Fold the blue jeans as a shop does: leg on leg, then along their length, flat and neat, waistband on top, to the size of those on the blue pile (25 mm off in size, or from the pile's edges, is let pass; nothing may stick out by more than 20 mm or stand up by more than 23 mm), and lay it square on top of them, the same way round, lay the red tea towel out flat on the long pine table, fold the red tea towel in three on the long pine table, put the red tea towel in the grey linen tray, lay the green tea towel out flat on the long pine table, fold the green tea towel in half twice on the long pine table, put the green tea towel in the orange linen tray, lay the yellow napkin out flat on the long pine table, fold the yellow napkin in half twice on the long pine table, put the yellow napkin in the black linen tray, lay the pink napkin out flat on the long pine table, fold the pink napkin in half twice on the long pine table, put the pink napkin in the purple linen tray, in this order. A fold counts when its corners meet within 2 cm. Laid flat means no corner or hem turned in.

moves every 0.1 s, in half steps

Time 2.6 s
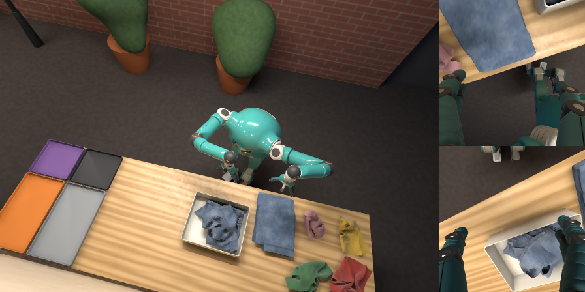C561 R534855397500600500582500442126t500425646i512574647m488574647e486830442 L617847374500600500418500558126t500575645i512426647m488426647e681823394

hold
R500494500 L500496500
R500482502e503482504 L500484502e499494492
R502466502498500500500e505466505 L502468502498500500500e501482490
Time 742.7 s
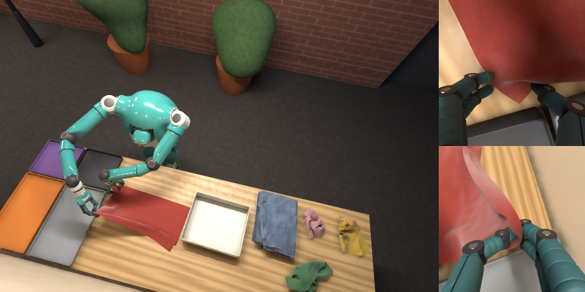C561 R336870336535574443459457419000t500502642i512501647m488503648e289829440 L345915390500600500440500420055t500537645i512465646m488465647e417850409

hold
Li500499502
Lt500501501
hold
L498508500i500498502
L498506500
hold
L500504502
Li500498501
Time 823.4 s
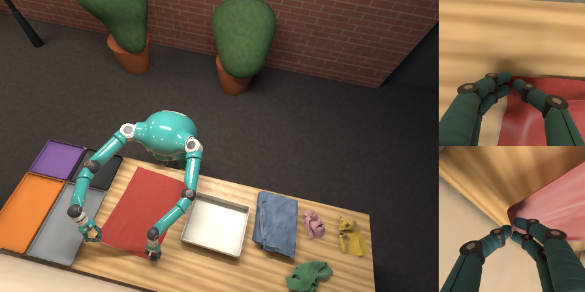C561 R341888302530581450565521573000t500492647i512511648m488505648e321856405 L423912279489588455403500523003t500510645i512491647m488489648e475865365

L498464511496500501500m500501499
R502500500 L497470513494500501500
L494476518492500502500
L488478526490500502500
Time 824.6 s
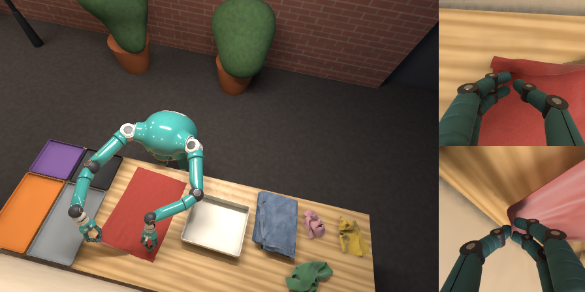C561 R342888302530581450565521573000t500492647i512511648m488505648e321856405 L416901293487582444403500523003t500510645i512491647m488490647e487863365

L495500505498498499500t500508500i500492500m500492500
L489500513497496497500t500517500i500484500m500484500
L480502519496494493500t500524500i500478500m500478500
L471502525494492491500t500527500i500473500m500475500
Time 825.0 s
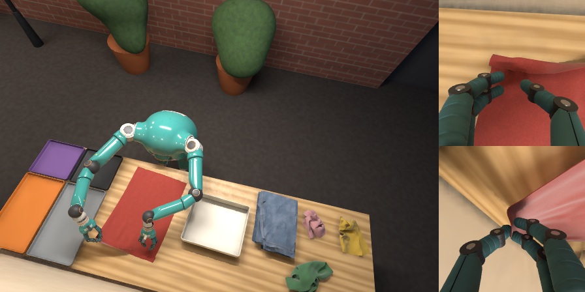C561 R342888302530581450565521573000t500492647i512511648m488505648e321856405 L414901295491581443402503520031t500525646i512478647m488477647e485863365

L463504527493490487500t500524500i500475500m500475500
L461506526492488485500
L463506519490488486500i500491499
L466508514490488486500
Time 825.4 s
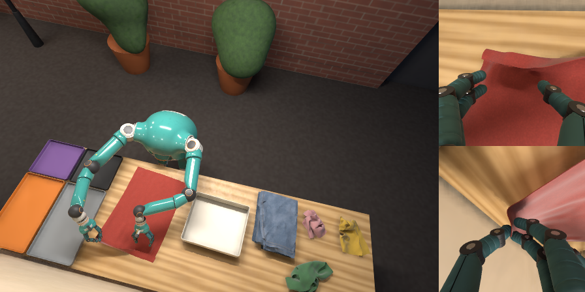C561 R342888302530581450565521573000t500492647i512511648m488505648e321856405 L407902300503578437402514512077t500548646i512454647m488454647e474862365

L470508511490488486500
L471510507490488486500
L474516494494492491500
L473522480
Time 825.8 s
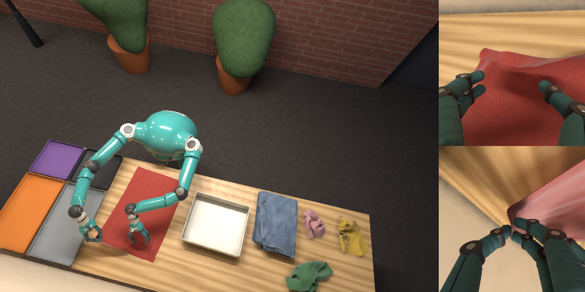C561 R342888302530581450565521573000t500492647i512511648m488505648e321856405 L400904301515573434403523503079t500549646i512453647m488453647e461863366

L477526464500500498500
L481524457
L492518457
L501512461
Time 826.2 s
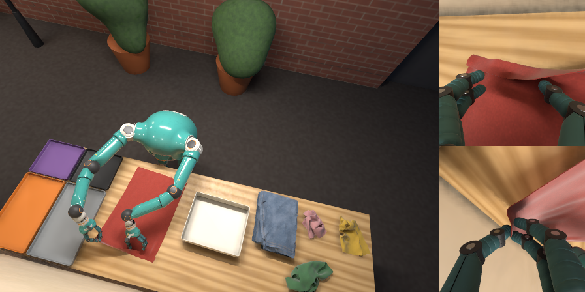C561 R342888302530581450565521573000t500492647i512511648m488505648e321856405 L397909293517573434403524503079t500549646i512453647m488453647e452865369

L505508470
L503504479
L502502489
hold
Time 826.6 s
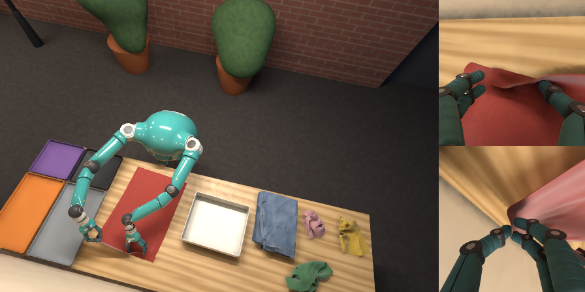C561 R342888302530581450565521573000t500492647i512511648m488505648e321856405 L397911288516573434403524503079t500549646i512453647m488453647e448865371

hold
hold
L500500500
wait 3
L503500497
L507502496
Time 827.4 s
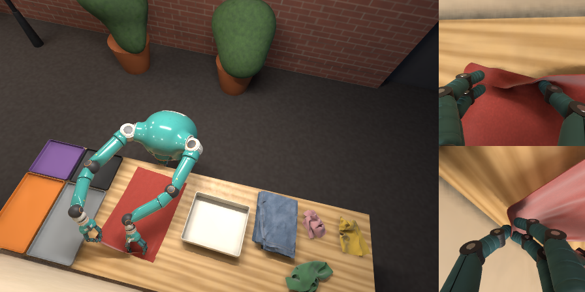C561 R342888302530581450565521573000t500492647i512511648m488505648e321856405 L398911288516573433403524503079t500549646i512453647m488453647e449865371

L515504492
L518504488
L523502484
L528504481
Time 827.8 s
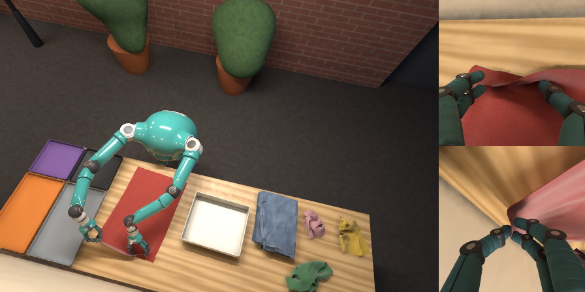C561 R342888302530581450565521573000t500492647i512511648m488505648e321856405 L402911285516573433403524503079t500549646i512453647m488453647e451865369

L530504480
L531504482
L529502485
L529502485
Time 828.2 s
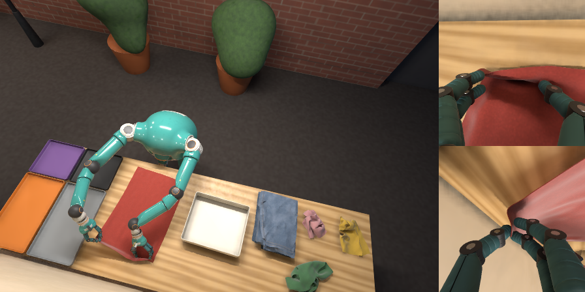C561 R342888302530581450565521573000t500492647i512511648m488505648e321856405 L408912282516573433403524503079t500549646i512453647m488453647e456866368

L531500484
L531500484
L531500484
L529502485
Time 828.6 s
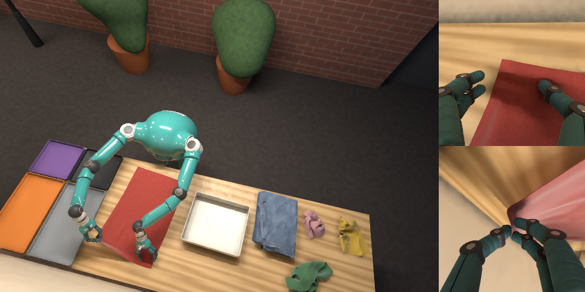C561 R342888302530581450565521573000t500492647i512511648m488505648e321856405 L415912278516573433403524503079t500549646i512453647m488453647e461866367

L529502483
L527502483
L527500483
L527498483
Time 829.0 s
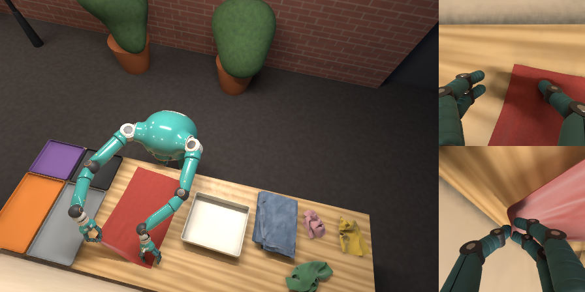C561 R342888302530581450565521573000t500492647i512511648m488505648e321856405 L421912275516573434403524503079t500549646i512453647m488453647e464866366

L523498486
L522498489
L518500489
L513500493
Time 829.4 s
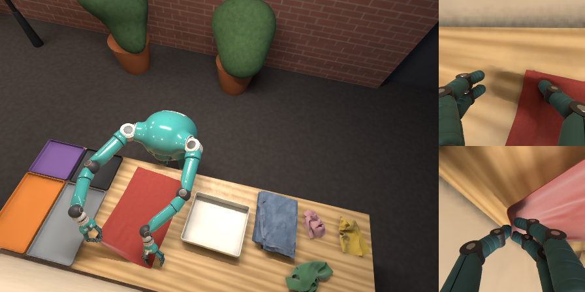C561 R342888302530581450565521573000t500492647i512511648m488505648e321856405 L426912272516573433403524503079t500549646i512453647m488453647e467866366

hold
hold
hold
R500506498500502498500
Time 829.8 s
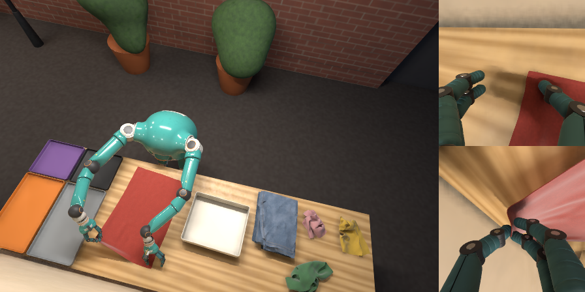C561 R342888302530581450565521573000t500492647i512511648m488505648e321856405 L426912271516573433403524503079t500549646i512453647m488453647e467866365

R497512497501504498500 L500498500
R492518494501508498500 L500496502
R489524488501512498500 L503492503
R487532487501516498500 L503486505
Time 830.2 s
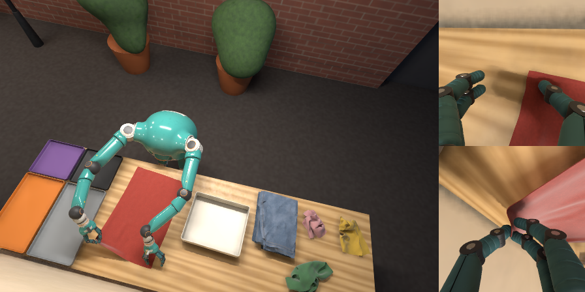C561 R340893300528581449571518568000t500492647i512511648m488505648e322858404 L427911272516573433403524503079t500549646i512453647m488453647e468865365

R487534489501516496500 L504482509
R489536488503518495500 L505480511
R491538488503518495500 L505478513
R493538487501518496500 L506476515505502505500
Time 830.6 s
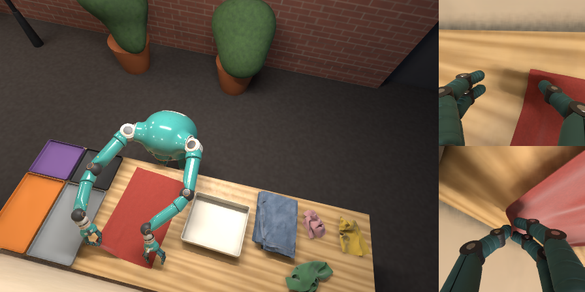C561 R338901298524581447580515559000t500492647i512511648m488505648e323861403 L428906275516573434403524503079t500549646i512453647m488453647e472863365

R493538487503518495500 L506474517510506508500
R495538489503518495500 L509468520513510509500
R498538490503516495500 L508464523513510509500
R498534492503514497500 L508466523510508508500
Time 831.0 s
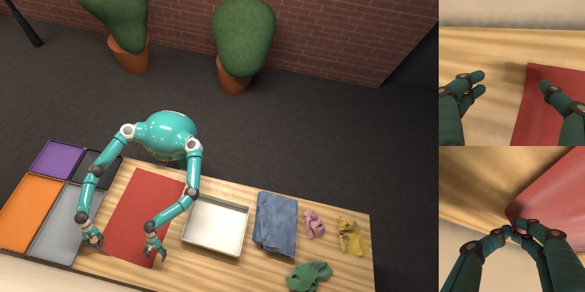C561 R337909295521582446587510549000t500492647i512511648m488505648e326865402 L429899279506579439402516511079t500549646i512453647m488453647e480859364

R501528494501512498500 L507470521508506508500
R499520494501510498500 L506480517508506506500
R501516496501508498500 L503488514
R501508498 L500494508502502501500
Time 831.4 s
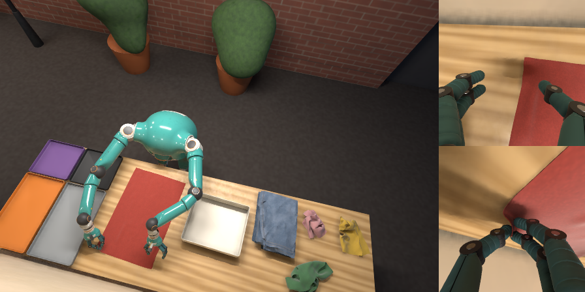C561 R337913294518582446590508543000t500492647i512511648m488505648e328867401 L430895283501582442402512515079t500549646i512453647m488453647e485857365

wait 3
Ri500488494m500487493
Rt500508495i500494496m500494496
Rt500493498i500505498m500509498
Rt500483499i500512499m500517498
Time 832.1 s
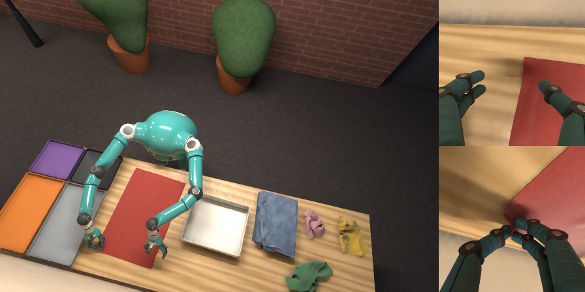C561 R337913294518582446590508543000t500492645i512511646m488506647e328867401 L430895283501582443402512515079t500549646i512453647m488453647e486857365

Rt500481500i500514500m500520499
Rt500487500m500515500
Rt500495500i500505500m500507500
hold
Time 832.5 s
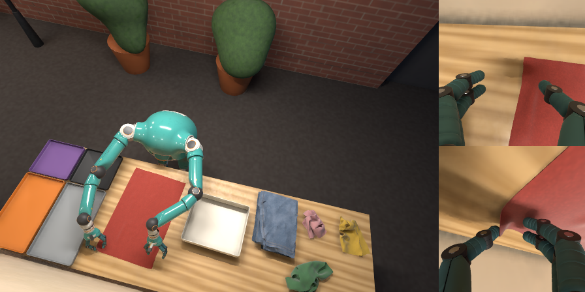C561 R337913294518582446590508543033t500474645i512525646m488524646e328867401 L430895283501582443402512515079t500549646i512453647m488453647e486857365

hold
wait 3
R499486504 L501494506502502501500
R498472507 L503488514505504505500
R499458513500498502500 L507480521506508509500
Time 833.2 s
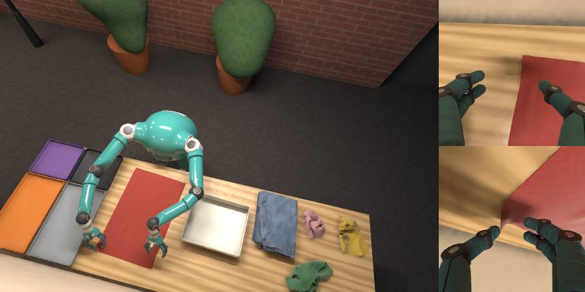C561 R337909295518582446590509543033t500474645i512525646m488525646e326865402 L430893285497583445402509518079t500549646i512453647m488453647e487856365

R502454516501496504500 L510476524508508508500
R505454519498486511500 L508474525508506506500
R505460521498476517500 L503476522e517498504
R507466521497472521500 L503480520502502501500
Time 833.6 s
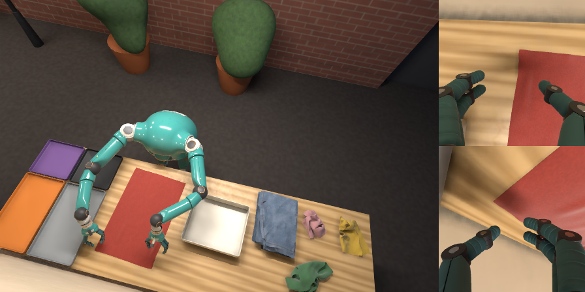C561 R337900300517583447583518553033t500474645i512525646m488525646e321861404 L431888290492585448403504522079t500549646i512453647m488453647e493855366

R509470520497472523500 L504482517502500501500
R511472520497472523500 L501482514
R513476520497472521500 L499484513502500501500
R513480520497472521500 L498486511
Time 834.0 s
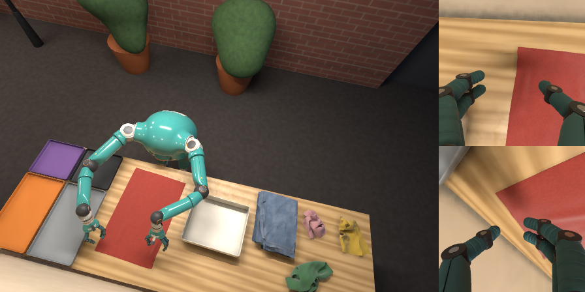C561 R340894304513584448565532568033t500474645i512525646m488525646e318857407 L431885293491586449403503522079t500549646i512453647m488453647e495854366

R513482520497472523500 L498486509502500501500
R513482520497472523500 L498488511
R515482519497472521500 L500488510
R515484519497472521500 L498488511500502502500
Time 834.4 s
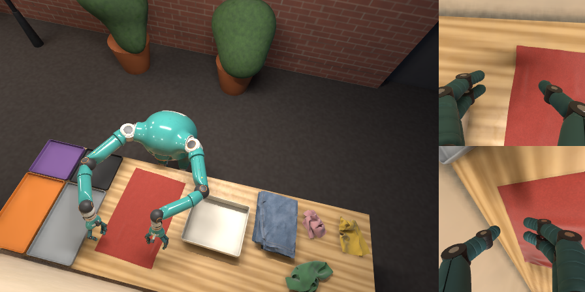C561 R343890308510585448543543579033t500474645i512525646m488525646e315855409 L431882296490586450403502522079t500549646i512453647m488453647e495852366

R513486520497472523500 L496490509
R513486520497472523500 L496490509502500501500
R512486518497474521500 L497490511502500501500
R512484518499472521500 L496490515
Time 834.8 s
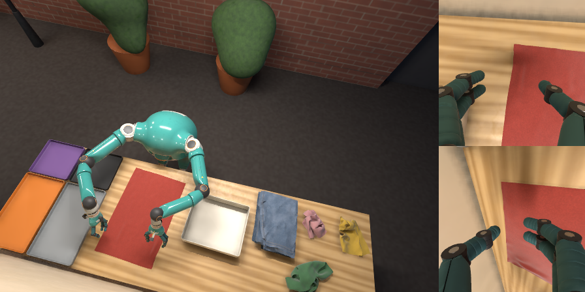C561 R345887312506585448518551584033t500474645i512525646m488525646e314852411 L430880298489586451403500523079t500549646i512453647m488453647e496852367

R513482520501472522500 L498490517502500500500
R511484522503472522500 L497490515
R511486520503472522500 L499490515
R509484519503472522500 L499492515
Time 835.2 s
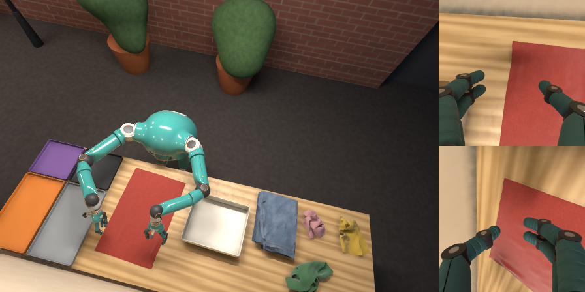C561 R348884317503587450491550586033t500474645i512525646m488525646e313849411 L430878302489587452403500523079t500549646i512453647m488453647e497850367

R511482518503470520500 L499490515502500500500
R512482518503470520500 L497490515
R512484518503472522500 L498490517
R511486518503472522500 L498492519
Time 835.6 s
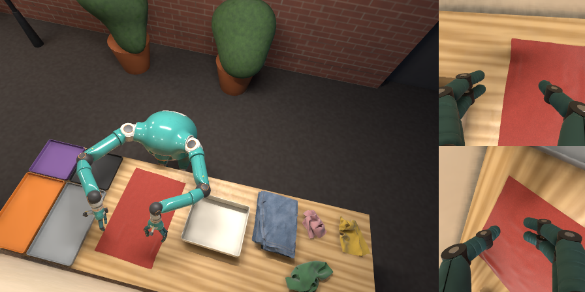C561 R350880321500588452465545582033t500474645i512525646m488525646e314846412 L430876305489587452403501523079t500549646i512453647m488453647e497849367

R511484518503472522500 L500494518502500500500
R509484519503472522500 L500492516
R511484520503472522500 L499492515
R511482518503472520500 L497492515
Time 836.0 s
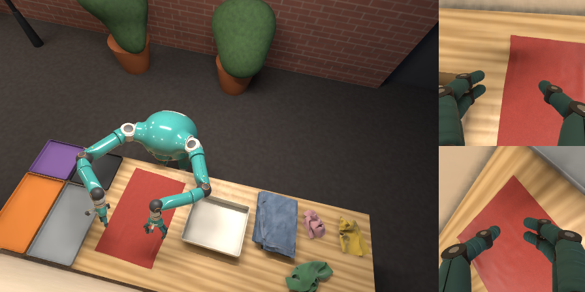C561 R352876325495588453441535573033t500474645i512525646m488525646e314843412 L429874309489588453403501523079t500549646i512453647m488453647e498849367

R510484516505472521500 L500492516502500500500
R511486518505472521500 L500492518
R511486520503472522500 L500496518
R509488519502474518500 L497496515
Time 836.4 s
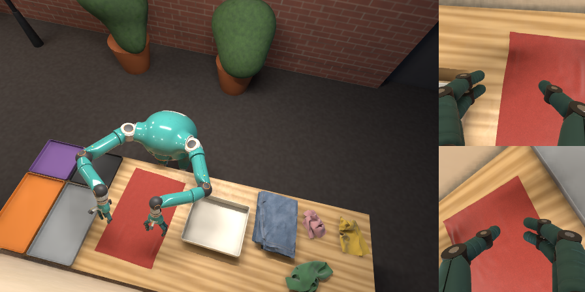C561 R354873329491588454423523559033t500474645i512525646m488525646e314840413 L429873313490588454403501523079t500549646i512453647m488453647e499848368

R506490515502478516500 L497498513502500500500
R504492509503486512500 L496498509
R504496507502490508500 L498498507
hold
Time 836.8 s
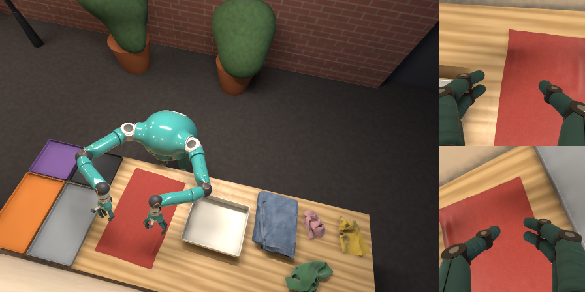C561 R355872331489588454415516551033t500474645i512525646m488525646e315838413 L429872314490588454403500523079t500549646i512453647m488453647e499847368

hold
R500500500
hold
L500498500
R500490500e500492502 L502490500e500492502
R500476502e500486502 L500476500e500480502
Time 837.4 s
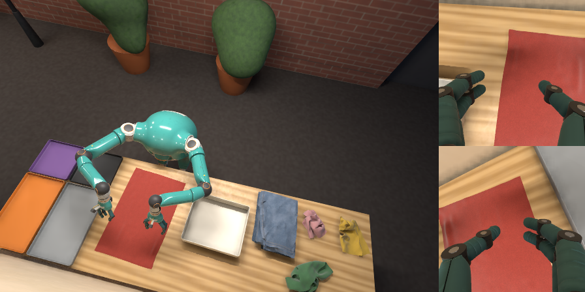C561 R355871331489588454415516551033t500474645i512525646m488525646e315838413 L429871314490588454403501523079t500549646i512453647m488453647e499847368

R500460502498500500500e502476501 L500462500499500502500e499466506
R500450502e505464503 L500450500e500454508
R502442501e509454504 L500440500498500500500e498444511
R500440502498500500500e510452506 L500440502e497444511
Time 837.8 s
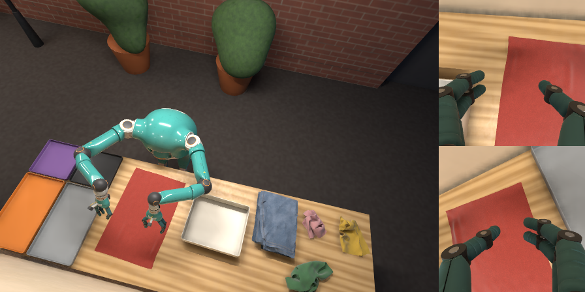C561 R356860332489588453415516550033t500474645i512525646m488525646e316830414 L429860314489588453403500523079t500549646i512453647m488453647e499837370

R500450500e508458506 L500452502e497452511
R500452500e508456508 L500454502e497450513
R500454500e509450510 L500452500498500500500e497446515
R500454502e509450512 L500454502e498446517
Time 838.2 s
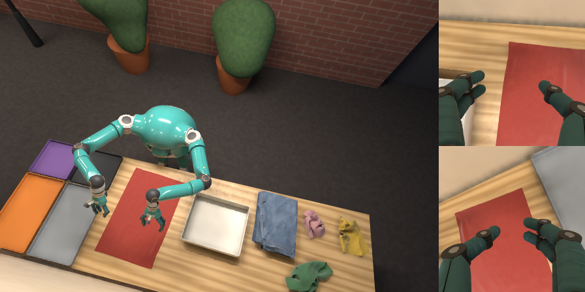C561 R355848332488587452415516550033t500474645i512525646m488525646e318820416 L429849315489587453403500523079t500549646i512453647m488453647e498825372

R500454502e512452514 L500454502e496446517
R500454502498500500500e513452513 L500454502e496448519
R500462502e514456515 L500462500e495452522
R502464500e518456516 L500464500e494450524
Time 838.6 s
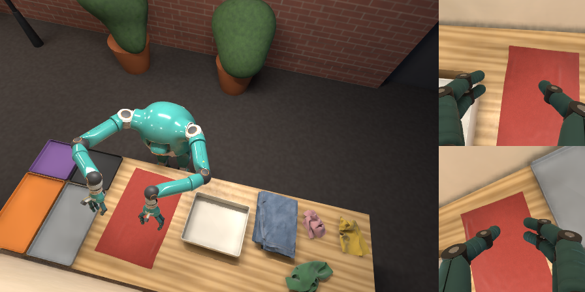C561 R356839332488587452415516550033t500474645i512525646m488525646e321810419 L429839315489587452403500523079t500549646i512453647m488453647e497814377

R500466498e523456517 L500466500e492450527
R500478498502500500500e527462518 L500476500e486458528
R500490498504500499500e533468519 L499490496502500500500e481464533
R499506496504500499500e526486512 L499506494504500499500e483480523
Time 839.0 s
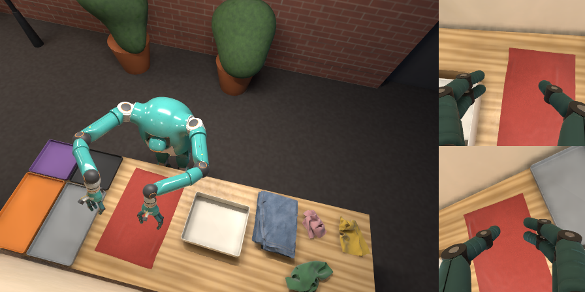C561 R356833332489587453415516550033t500474645i512525646m488525646e327801423 L429833315489588453403500523079t500549646i512453647m488453647e494804383

R499518494 L499518496e491498506
R497520497 L499520496
R500492498
R500482502498500500500 L500482502
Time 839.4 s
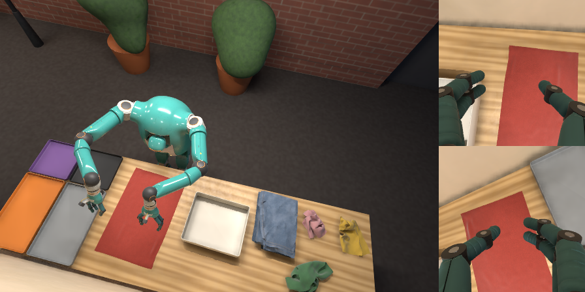C561 R355836331489588454415516551033t500474645i512525646m488525646e328802423 L429836314490588455403500523079t500549646i512453647m488453647e493804384

hold
L502496501500500500500 B496500500
B487501500
L500496502 B473502500
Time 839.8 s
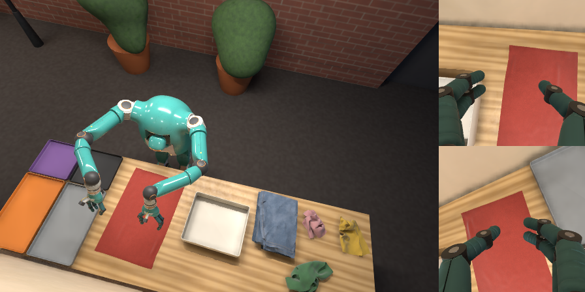C561 R356836332489588455415515551033t500474645i512525646m488525646e329801425 L429837315490589455403500523079t500549646i512453647m488453647e494804386

B460503500
B450503500
B443504500
B439504500
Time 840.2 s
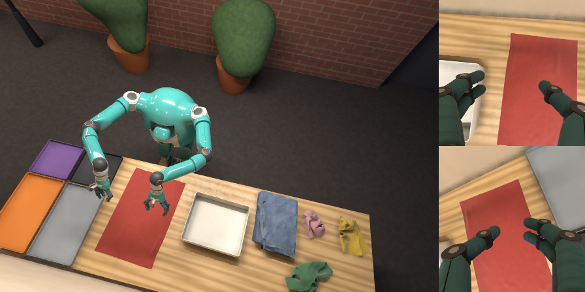C561 R362835353489588454415516551033t500474645i512525646m488525646e335801444 L436835336489588454403500523079t500549646i512453647m488453647e500804405

B439504499
B443504499
B451504500
B461503500
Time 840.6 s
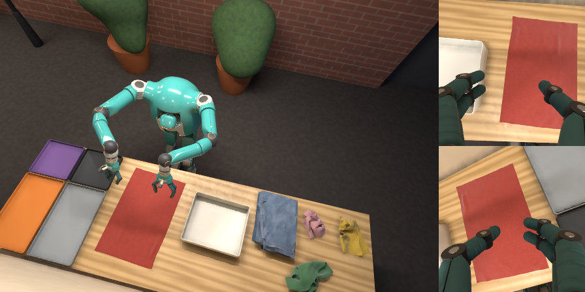C561 R370835378489588454415516551033t500474645i512525646m488525646e342801468 L443835361489588454403500523079t500549646i512453647m488453647e507804429

B474502500
B488501500
hold
hold
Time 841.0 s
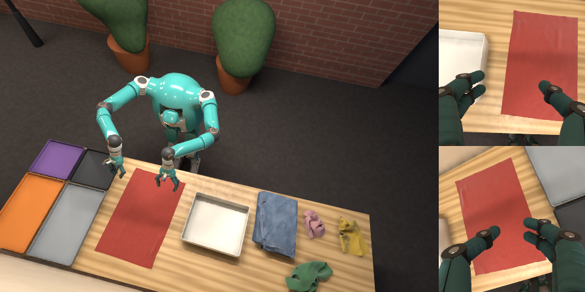C561 R372835384489588454415516551033t500474645i512525646m488525646e345801475 L445835367489588454403500523079t500549646i512453647m488453647e509804436

hold
hold
hold
hold
